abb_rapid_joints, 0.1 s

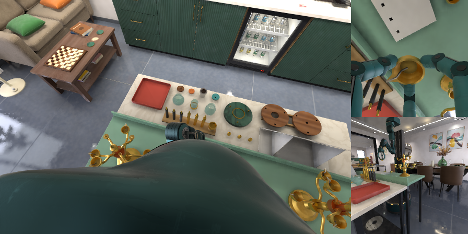R joints -19 -12 133 -39 -109 -120, 298 9 1008, -6 1 -100, -52 85 4, 40, tips 0 -28 152, 23 13 152, -25 15 152. Torso joints 844. Base. Camera 91 18 1719, 44 13 -89, 28 -96 0
MoveAbsJ [-18.8,-12.1,132.9,-39.4,-108.5,-120.5], vmax, fine, tool0;
g_MoveTo 39.6;
Set_thumb [0.0,-28.3,152.0];
Set_index [23.4,13.5,151.9];
Set_middle [-25.2,14.5,152.4];
Set_torso [844.3];
Set_base [0.0,0.0,0.0];

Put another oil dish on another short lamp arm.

MoveAbsJ [-21.0,-11.6,133.6,-38.4,-108.8,-121.6], vmax, fine, tool0;
g_MoveTo 24.7;
Set_thumb [0.0,-15.7,147.5];
Set_index [7.4,6.5,145.0];
Set_middle [-8.2,2.5,144.4];
